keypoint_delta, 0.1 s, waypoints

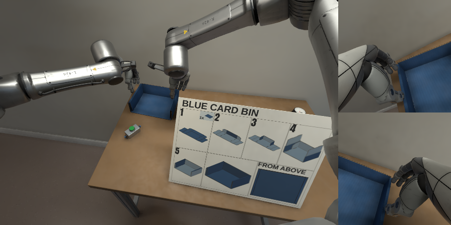R 27 449 546, -12 99 3, 41 2 91, 54, tips 13 16 134, 25 86 136, 7 86 136, -11 86 131. L -165 454 597, 12 99 -3, -8 -2 -100, 53, tips 13 -16 134, 25 -86 135, 7 -86 135, -11 -86 131. Base. Head -9 47. Camera 1407, 0 73 68, 100 0 0

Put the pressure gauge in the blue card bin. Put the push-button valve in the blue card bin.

R520500500502500504498500496t500501501i499500500m500500500r500500500 L499500480502500496502500504t500500500i500500500m500501500r500500500 B500500500 E501499
